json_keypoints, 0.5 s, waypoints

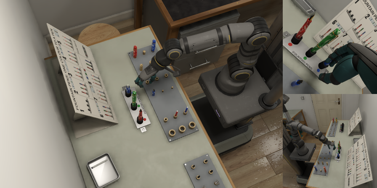R 491 -65 974, 0 -1 -100, 100 0 0, 28, tips 12 19 105, 17 59 105, 3 60 105. Base. Camera 776 476 2148, -19 -39 -90, -92 38 3
{"arm": {"points": [491.2, -63.6, 1094.4, 466.9, -64.6, 974.5, 515.0, -64.6, 974.4], "thumb": [12.2, 19.0, 104.7], "index": [17.4, 59.4, 105.3], "middle": [3.2, 59.9, 105.2]}, "base": [0.0, 0.0, 0.000]}

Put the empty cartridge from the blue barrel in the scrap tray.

{"arm": {"points": [552.7, -88.9, 1106.5, 528.8, -89.9, 986.4, 577.2, -89.9, 986.5], "thumb": [12.3, 18.7, 104.7], "index": [17.9, 59.9, 105.3], "middle": [3.2, 60.7, 105.2]}}
